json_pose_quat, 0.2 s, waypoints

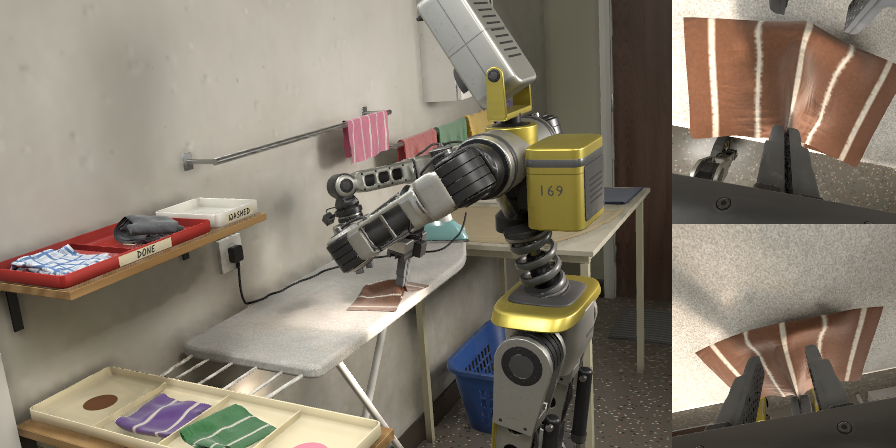R 462 -63 953, -21 0 -98, 0 -100 0, 40. L 360 -64 924, 24 0 -97, 1 -100 0, 2. Base. Camera -519 1482 1513, 55 -80 -24, -84 -54 -10
{"right": {"position": [0.462, -0.063, 0.953], "rotation": [0.000, -0.995, -0.001, 0.105], "gripper": 0.040}, "left": {"position": [0.360, -0.064, 0.924], "rotation": [0.000, 0.993, 0.005, 0.120], "gripper": 0.002}, "base": [0.000, 0.000, 0.000]}

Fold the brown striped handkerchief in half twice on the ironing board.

{"left": {"position": [0.363, -0.064, 0.932], "gripper": 0.001}}
